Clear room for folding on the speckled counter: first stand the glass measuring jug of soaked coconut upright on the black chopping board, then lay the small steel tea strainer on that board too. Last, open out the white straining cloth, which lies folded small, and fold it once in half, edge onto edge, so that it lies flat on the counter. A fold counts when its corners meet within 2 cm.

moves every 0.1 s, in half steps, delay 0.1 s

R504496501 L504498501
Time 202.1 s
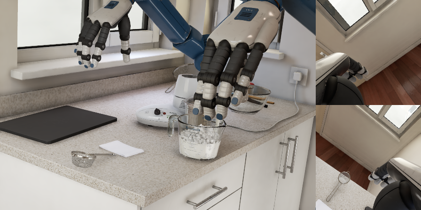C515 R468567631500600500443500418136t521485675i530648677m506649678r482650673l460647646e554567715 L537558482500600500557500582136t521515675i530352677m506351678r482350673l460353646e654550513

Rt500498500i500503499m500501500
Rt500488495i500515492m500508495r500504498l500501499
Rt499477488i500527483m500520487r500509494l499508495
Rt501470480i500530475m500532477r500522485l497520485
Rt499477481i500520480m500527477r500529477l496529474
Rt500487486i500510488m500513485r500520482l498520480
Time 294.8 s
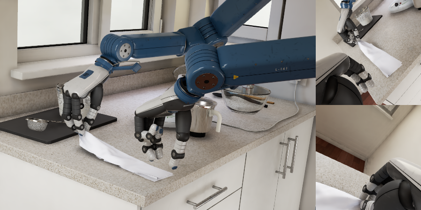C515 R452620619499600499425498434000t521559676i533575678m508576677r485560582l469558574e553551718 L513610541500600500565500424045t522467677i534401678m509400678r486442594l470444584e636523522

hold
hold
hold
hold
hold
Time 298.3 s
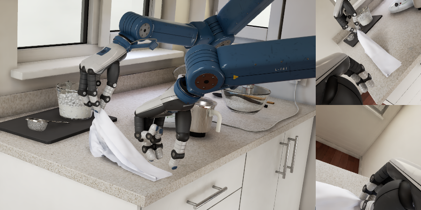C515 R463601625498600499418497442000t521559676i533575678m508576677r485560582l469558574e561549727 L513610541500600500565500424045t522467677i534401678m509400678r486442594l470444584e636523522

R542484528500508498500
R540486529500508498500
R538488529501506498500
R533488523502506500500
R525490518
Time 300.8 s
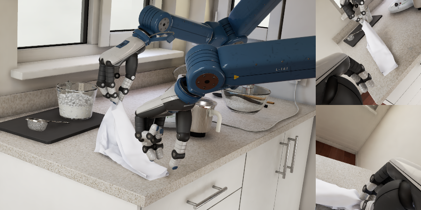C515 R475597634499600499413498450000t521559676i533575678m508576677r485560582l469558574e575551734 L513610541500600500565500424045t522467677i534401678m509400678r486442594l470444584e636523522

hold
hold
hold
hold
hold
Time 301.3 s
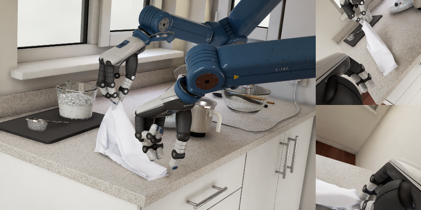C515 R475597634499600499413498450000t521559676i533575678m508576677r485560582l469558574e575551734 L513610541500600500565500424045t522467677i534401678m509400678r486442594l470444584e636523522

hold
hold
hold
hold
hold
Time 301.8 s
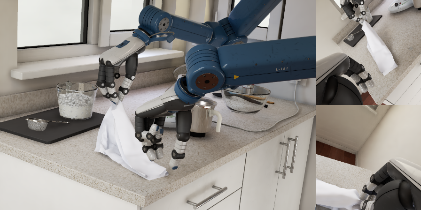C515 R475597634499600499413498450000t521559676i533575678m508576677r485560582l469558574e575551734 L513610541500600500565500424045t522467677i534401678m509400678r486442594l470444584e636523522

hold
hold
hold
hold
hold
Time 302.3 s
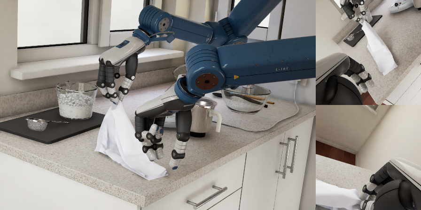C515 R475597634499600499413498450000t521559676i533575678m508576677r485560582l469558574e575551734 L513610541500600500565500424045t522467677i534401678m509400678r486442594l470444584e636523522

hold
hold
hold
hold
hold
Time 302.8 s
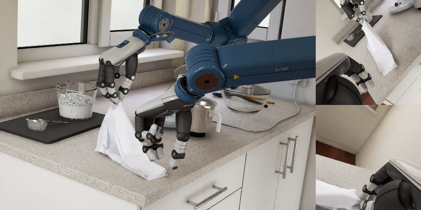C515 R475597634499600499413498450000t521559676i533575678m508576677r485560582l469558574e575551734 L513610541500600500565500424045t522467677i534401678m509400678r486442594l470444584e636523522

hold
hold
hold
hold
hold
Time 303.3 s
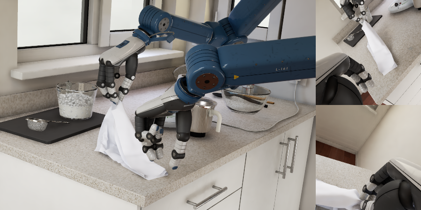C515 R475597634499600499413498450000t521559676i533575678m508576677r485560582l469558574e575551734 L513610541500600500565500424045t522467677i534401678m509400678r486442594l470444584e636523522

hold
hold
hold
hold
hold
